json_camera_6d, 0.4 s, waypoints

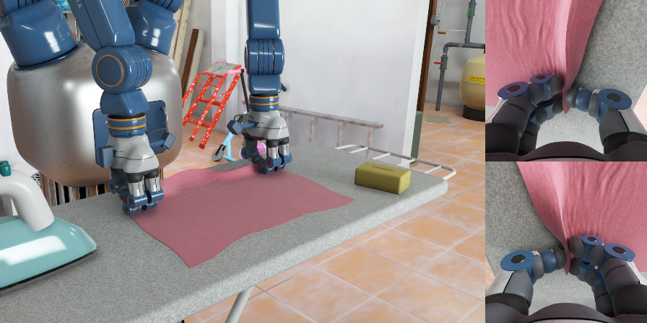R -182 66 809, 1 96 28, 69 20 -70, 1, tips 0 -11 106, 15 13 110, -15 13 110. L 44 6 1007, 1 96 28, -69 -20 70, 1, tips 0 11 106, 15 -12 110, -15 -13 110. Camera 1204, 1 -95 -30
{"right": {"position": [-0.182, 0.066, 0.809], "rotation": [0.728, -0.199, 0.656, 0.685, 0.201, -0.700], "gripper": 0.001, "thumb": [0.000, -0.011, 0.106], "index": [0.015, 0.013, 0.110], "middle": [-0.015, 0.013, 0.110]}, "left": {"position": [0.044, 0.006, 1.007], "rotation": [-0.728, 0.202, -0.655, -0.686, -0.200, 0.700], "gripper": 0.001, "thumb": [0.000, 0.011, 0.106], "index": [0.015, -0.012, 0.110], "middle": [-0.015, -0.013, 0.110]}}

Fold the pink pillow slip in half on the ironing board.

{"right": {"position": [-0.177, 0.069, 0.805], "rotation": [0.728, -0.199, 0.656, 0.685, 0.200, -0.700], "gripper": 0.000, "thumb": [0.000, -0.005, 0.105], "index": [0.015, 0.005, 0.108], "middle": [-0.015, 0.004, 0.109]}, "left": {"position": [0.049, 0.009, 1.002], "rotation": [-0.727, 0.203, -0.656, -0.686, -0.199, 0.700], "gripper": 0.000, "thumb": [0.000, 0.004, 0.105], "index": [0.015, -0.004, 0.109], "middle": [-0.015, -0.005, 0.109]}}
